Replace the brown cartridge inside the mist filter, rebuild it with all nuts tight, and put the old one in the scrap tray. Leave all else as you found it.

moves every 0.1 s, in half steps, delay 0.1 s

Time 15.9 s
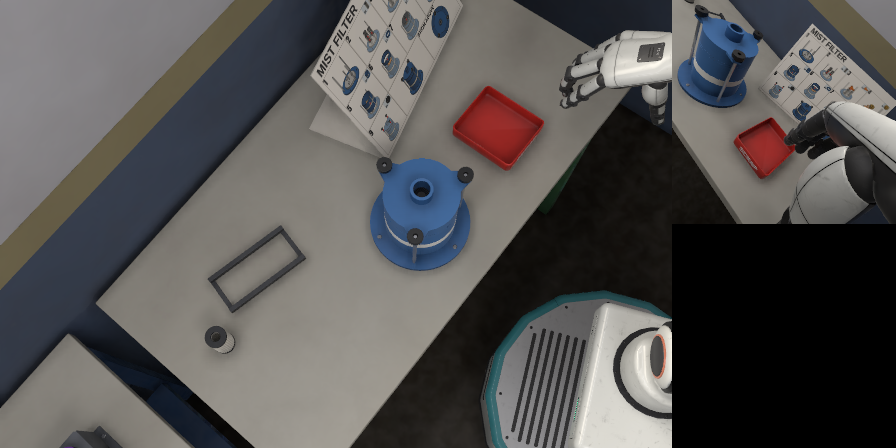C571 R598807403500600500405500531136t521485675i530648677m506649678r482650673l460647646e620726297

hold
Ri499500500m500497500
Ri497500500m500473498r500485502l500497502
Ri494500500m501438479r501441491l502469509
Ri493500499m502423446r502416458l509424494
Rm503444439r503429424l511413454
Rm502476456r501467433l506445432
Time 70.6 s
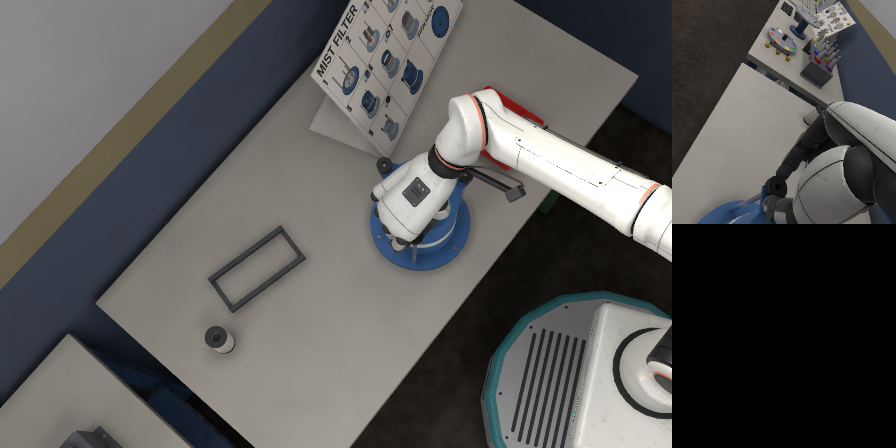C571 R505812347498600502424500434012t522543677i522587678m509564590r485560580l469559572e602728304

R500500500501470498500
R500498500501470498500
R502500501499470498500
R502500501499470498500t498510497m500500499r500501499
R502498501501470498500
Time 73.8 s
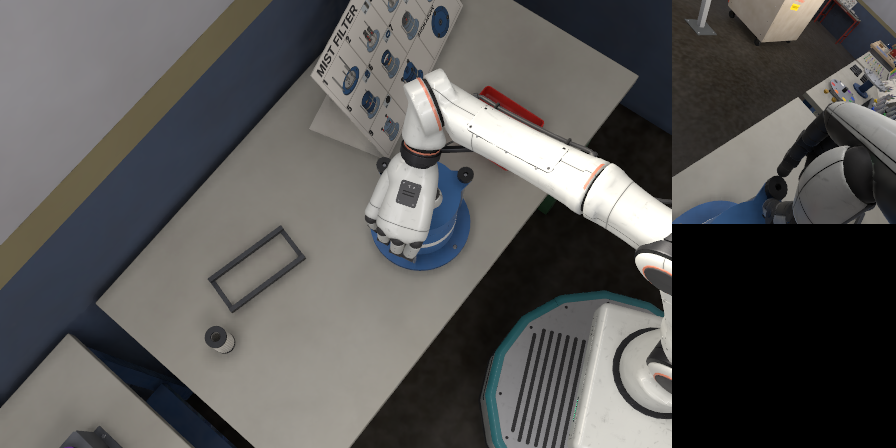C571 R506812347499600501463501407018t522539676i522594678m509561605r486557593l470555585e591734313

R502498501500518500500r500500501
R502498499499532502500
R502498499499538502500
R502498499501538502500
R502498499501540502500
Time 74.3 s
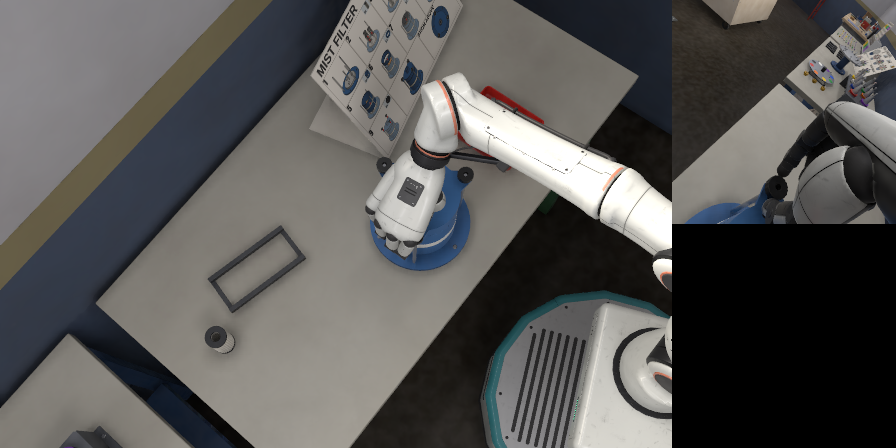C571 R505812347500600501439501421017t522539676i522594678m509561605r486557594l470555585e597731308

R502498499501540502500
R504498499501538502500
R504498499501538502500
R502498499501538502500
R502498499501538502500
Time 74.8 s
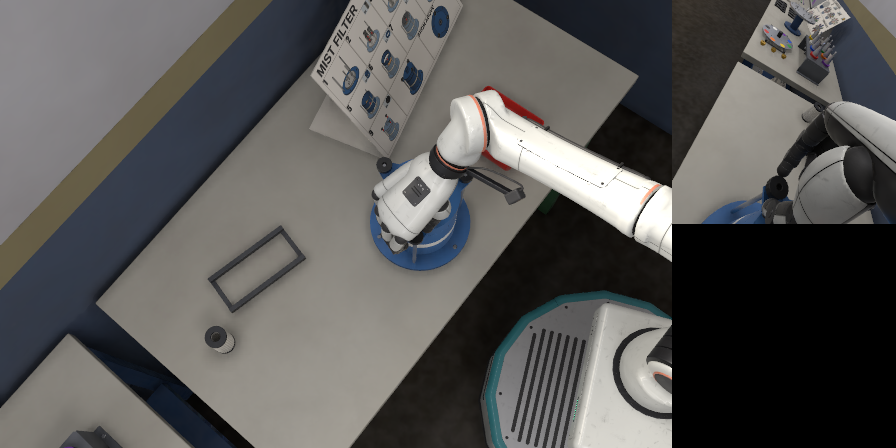C571 R506812347500600501414500448017t522539676i522594678m509561605r486557594l470555585e606727300

R502498499501538502500
R502498499501540502500
R502498499501538502500
R501498498501538502500
R501498498499542502500
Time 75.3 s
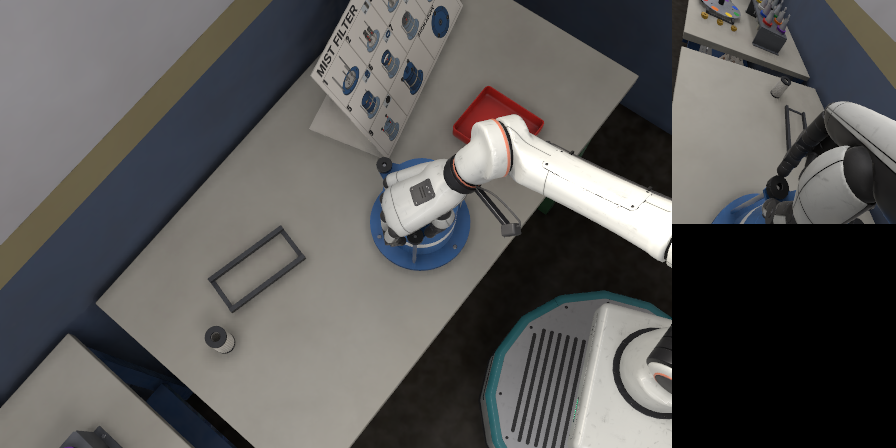C571 R505812346499600501401500483017t522539676i522594678m509561605r486557594l470555585e614726292

R501498498499544502500
R501498498502544501500
R502498499502544501500
R501496498501538502500
R501498498504530501500
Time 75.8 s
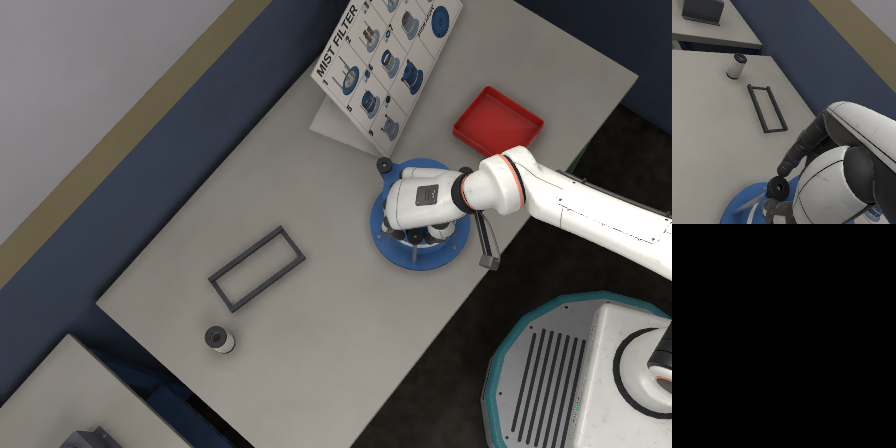C571 R505812346499600500403499523017t522539676i522594678m509561605r486557594l470555585e622726286

R501500498502526501500
R501498498502524501500
R502498501502524501500
R502498501500524500500
R502500501500524500500
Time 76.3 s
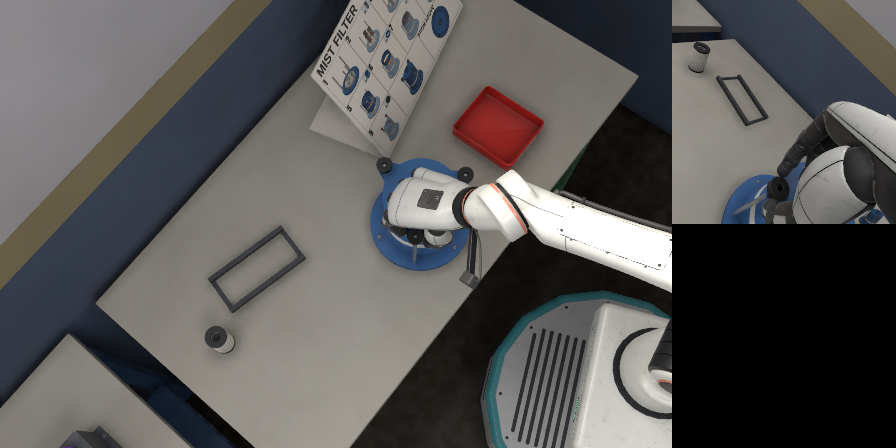C571 R505812346499600501412498547017t522539676i522594678m509561605r486557594l470555585e625726285

R500500500502524501500
R500500500502524499500
R501498498501524498500
R500498500500524500500
R500498500500522500500
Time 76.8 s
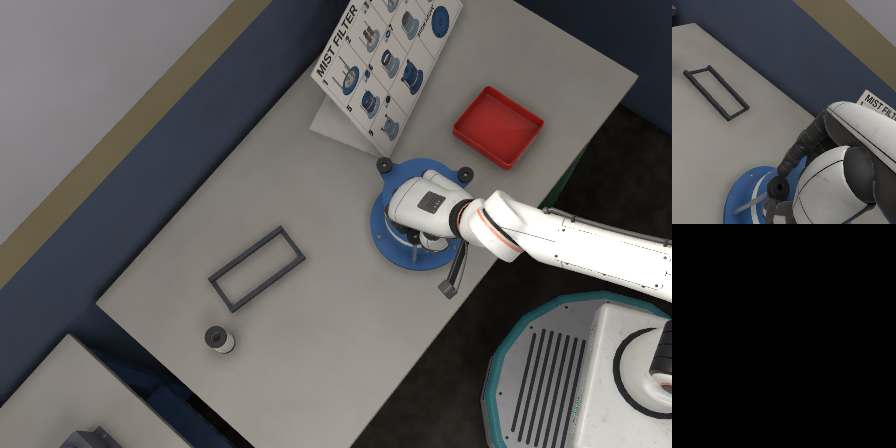C571 R505812346499600502425498566017t522539676i522594678m509561605r486557594l470555585e626726285

R500500500500522500500
R502500501500524500500
R502500501500526500500
R500500500500532500500
R500500500501538498500
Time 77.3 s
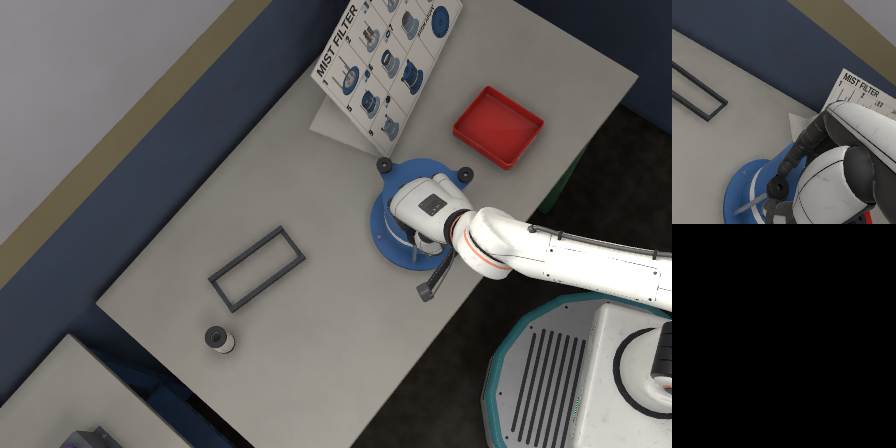C571 R505812346498600501444498583017t522539676i522594678m509561605r486557594l470555585e624726287

R500500500501540498500
R500500500500540500500
R500500500500538500500
R500500500501536498500
R501500498499536498500
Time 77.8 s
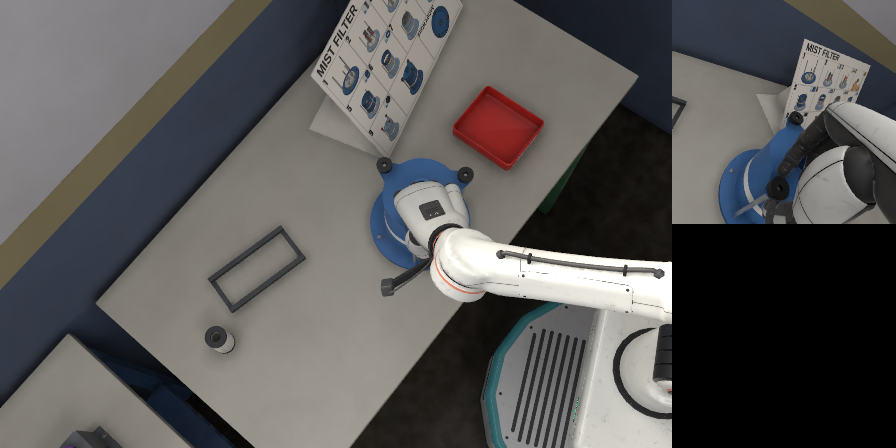C571 R504811347498600502479497598017t522539676i522594678m509561605r486557594l470555585e616726289

R502500499498538499500
R502500501498536499500
R500502500499536498500
R500502500499538498500
R500502500499538498500
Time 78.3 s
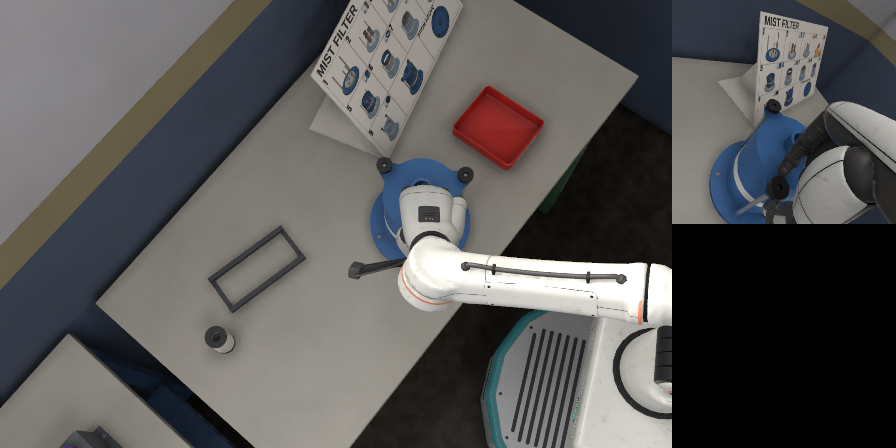C571 R504811347498600502515498599017t522539676i522594678m509561605r486557594l470555585e605727291

R502500499498536499500
R502500499498532499500
R502500501499520498500
hold
R502500501500500500500
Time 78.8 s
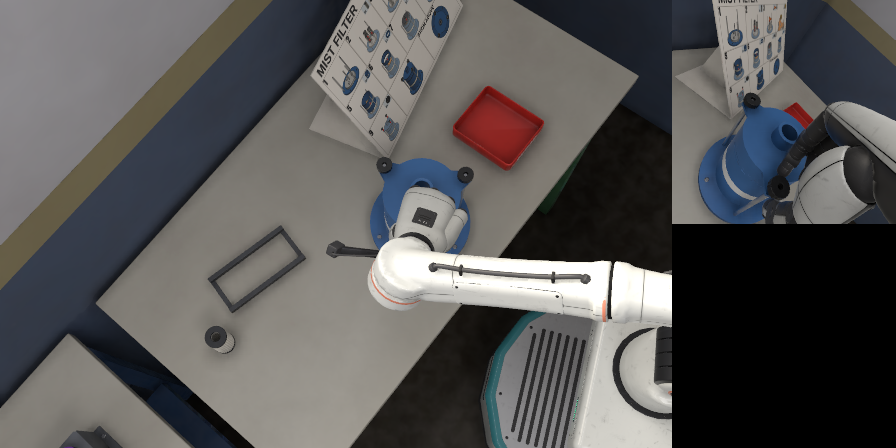C571 R504812347499600502537499593017t522539676i522594678m509561605r486557594l470555585e597728293

hold
hold
hold
R504498501
hold
hold
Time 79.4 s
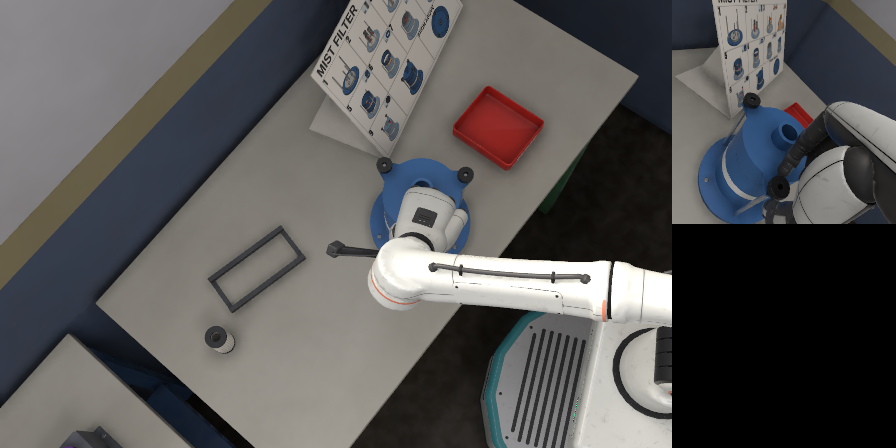C571 R504812347499600502537499593017t522539676i522594678m509561605r486557594l470555585e598728293

Ri500499500
Rt500505500i500494500
hold
Ri500494500
Rt500504500i500499499
Rt500502499i501495498r500500499
Rt500506498i501491497m500500497r500500496l500501497
Rt500509497i501488497m500499495l501501496
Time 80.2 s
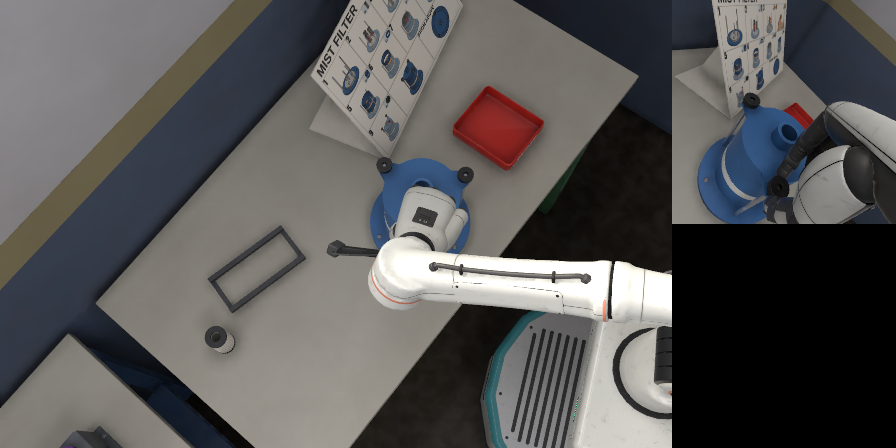C571 R505812347499600502537499593011t522543676i522589678m509562605r486557593l470555584e598728293

Rr500500496
Rm500500495r500500496l501501496
Rm500500495r500500496
Rr500501496l500501497
Rm500500496r500501496l500501497
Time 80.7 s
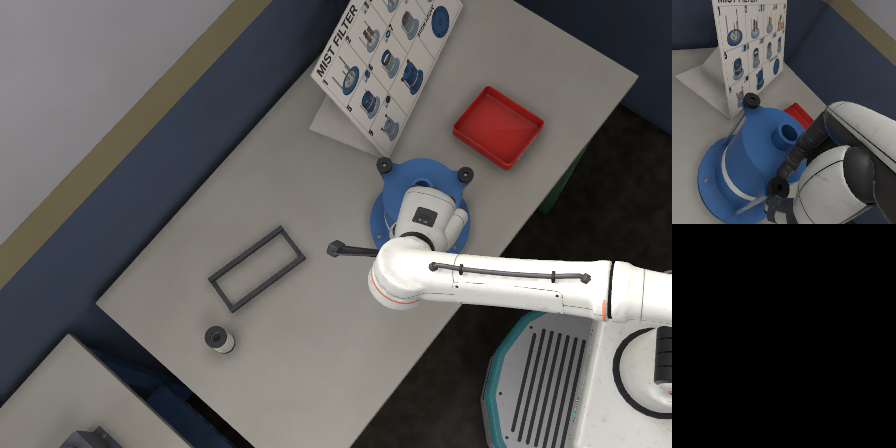C571 R504812347499600502537499593010t522544676i522589678m509561597r486558586l470557578e598728293

Rm500500496r500501496l500501497
hold
Rm500500496r499501496l500501497
hold
Rm500501497r499502498l500501498
